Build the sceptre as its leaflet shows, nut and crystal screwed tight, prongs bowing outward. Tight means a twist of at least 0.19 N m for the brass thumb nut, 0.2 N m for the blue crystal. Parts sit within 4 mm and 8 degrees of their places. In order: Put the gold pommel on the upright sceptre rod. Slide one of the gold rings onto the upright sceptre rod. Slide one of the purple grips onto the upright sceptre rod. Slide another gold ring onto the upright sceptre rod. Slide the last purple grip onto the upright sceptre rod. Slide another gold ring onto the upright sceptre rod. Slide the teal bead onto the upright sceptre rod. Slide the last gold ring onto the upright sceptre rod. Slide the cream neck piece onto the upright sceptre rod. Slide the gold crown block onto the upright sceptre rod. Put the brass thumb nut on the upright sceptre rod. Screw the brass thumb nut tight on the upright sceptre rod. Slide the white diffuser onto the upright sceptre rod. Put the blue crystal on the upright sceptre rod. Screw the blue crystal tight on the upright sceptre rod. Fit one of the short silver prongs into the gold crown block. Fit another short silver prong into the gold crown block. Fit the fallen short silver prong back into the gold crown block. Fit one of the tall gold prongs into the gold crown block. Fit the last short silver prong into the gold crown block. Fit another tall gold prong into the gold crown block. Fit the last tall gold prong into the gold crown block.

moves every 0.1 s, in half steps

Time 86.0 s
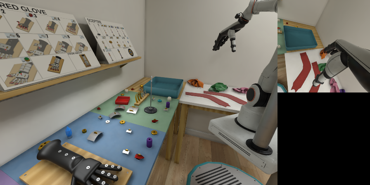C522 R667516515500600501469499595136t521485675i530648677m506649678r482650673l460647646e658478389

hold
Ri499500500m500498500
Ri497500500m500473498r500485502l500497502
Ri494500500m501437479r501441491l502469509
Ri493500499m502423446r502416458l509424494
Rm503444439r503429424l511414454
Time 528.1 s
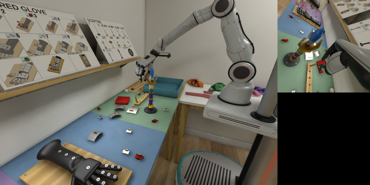C522 R509572493485598510423494437006t521547676i522587678m509562605r486557594l470555584e612461455

R447578509497450500500
R452574509498456501500
R460570507498464501500
R475554504498478501500
R487538502498488501500
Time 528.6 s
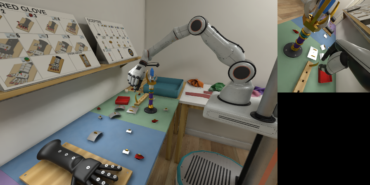C522 R497591495483599502452493413006t521547676i522587678m509562605r486557594l470555584e592482470

R496518501
hold
hold
hold
hold
hold
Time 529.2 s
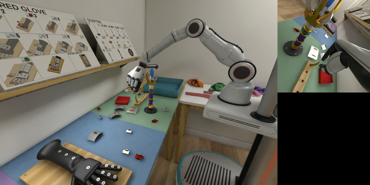C522 R496594495483598501454493412006t521547676i522587678m509562605r486557594l470555584e590484471

R504514499
R504530499
R503538498502498499500
R502536499
R503532498
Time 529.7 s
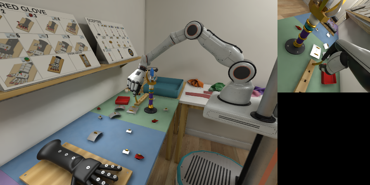C522 R496601495483599501454494411006t521547676i522587678m509562605r486557594l470555584e588487472

R503526500
R503514500
hold
hold
hold
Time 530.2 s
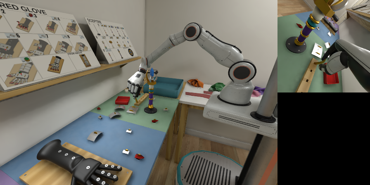C522 R496605495483599502454494411006t521547676i522587678m509562605r486557594l470555584e587489473

Rt500502500i500496500
Rt500505500i501494500
Ri501494500
Rt500504500i501493500
Rt500504500i501494500
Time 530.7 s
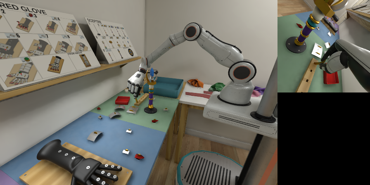C522 R496605495483599502454494411000t521552677i523579679m509562605r486557594l470555584e587489473

Rt500504500i501493499
Rt501504499i501494498
Rt501513495i502485494m500500497r500500497l501501497
Rt502522491i503477490m500500495r500500496l501501496
Rt502525491i504476490r500500496
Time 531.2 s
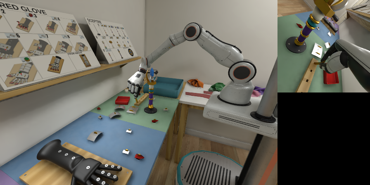C522 R496605495483599502454494411000t521553676i523576678m509562601r486557590l470556581e587489473

Rt503525491m500500495r500500496l501501496
Rm500500496r500500496
Rm500500496r500501496l501501497
Rm500500496r500501496l500501497
Rm500500496r500501496l500501497
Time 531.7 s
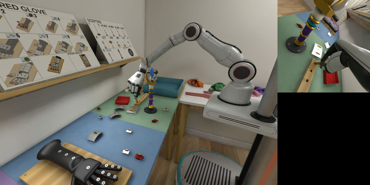C522 R496605495483599502454494411000t521553676i523576678m509562595r486558585l470558576e587489473

R502492499m500500496r499501496l500501497
R502468499500504500500m500500496r499501496l500501497
R505438496501508502500
R515414486501522502500m500501497r500502498l500501498
R522406476501538502500
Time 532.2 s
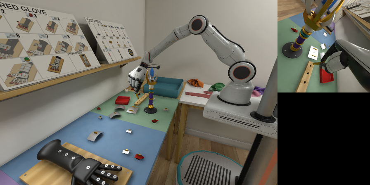C522 R498591493483598504443494418000t521553676i523576678m509563590r486559580l469560572e593480468

R525408469501550502500
R523414468503558500500
R519426471503560498500
R511432474502558496500
R505440476501552494500
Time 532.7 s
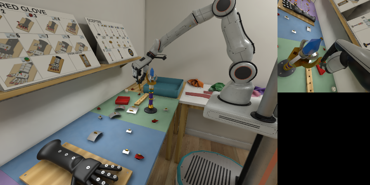C522 R503570486489599513409496459000t521553676i523576678m509563589r486560580l469560572e613459449

R502450479501544494500
R498458481501540494500
R498462481499538496500
R500468483499536496500
R498470484499536496500
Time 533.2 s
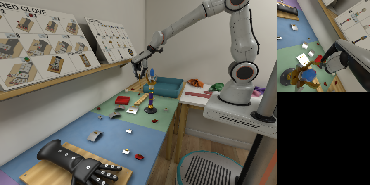C522 R503560481499599514400500496000t521553676i523576678m509563589r486560580l469560572e622455440

R498472484500534497500
R498474484500534497500
R498476481499536496500
R500476480499538496500
R503476478499540496500
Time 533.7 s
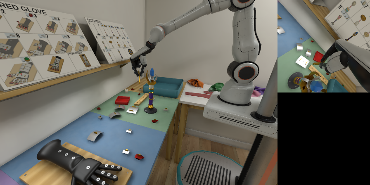C522 R503554475506599510405503530000t521553676i523576678m509563589r486560580l469560572e624454436

R507476472499546496500
R509476468500552497500
R514478465502558496500
R520478460502564496500
R525480456502570496500
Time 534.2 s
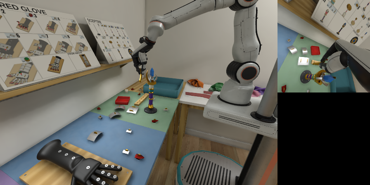C522 R506548465511599504433504574000t521553676i523576678m509563589r486560580l469560572e624453432

R531484457502570496500
R536488458502568493500
R540492460502568493500
R544496465502570493500
R546498471504570492500
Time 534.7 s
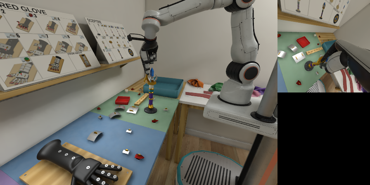C522 R516545455512599498493503600000t521553676i523576678m509563589r486560580l469560572e617455428

R547498480503568490500
R549500486502568489500
R549502496502570489500
R546504508503570488500
R540504520503566488500
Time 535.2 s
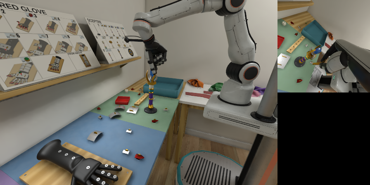C522 R528545453515599493554498584000t521553676i523576678m509563589r486560580l469560572e607460428

R534506529502560489500
R523506535500550490500
R511508534498534491500
R502508523498518494500
hold
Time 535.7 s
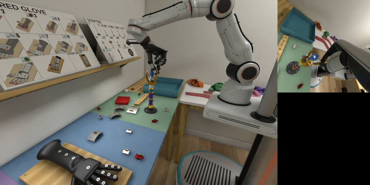C522 R532547460517598488578494562000t521553676i523576678m509563589r486560580l469560572e599464433

hold
hold
R503500500
hold
hold
R505498504
